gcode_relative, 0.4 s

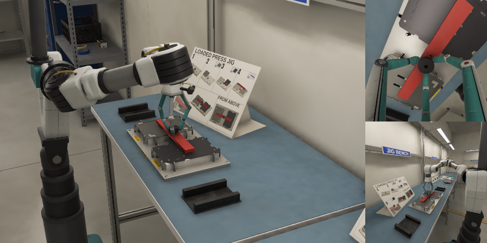R 436 -122 932, 0 1 -100, -100 -3 0, 34, tips 0 -23 199, 20 12 199, -21 11 200. Base. Camera -158 -1678 1693, 34 85 -40, 92 -39 -3

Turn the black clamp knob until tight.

G91 G1 X0.0 Y0.4 Z-0.4 A0.1 B0.1 C-11.0 S17.4
M100 (thumb) 0.0 3.3 -0.9
M100 (index) -4.4 -2.1 -1.7
M100 (middle) 5.4 -2.9 -1.5
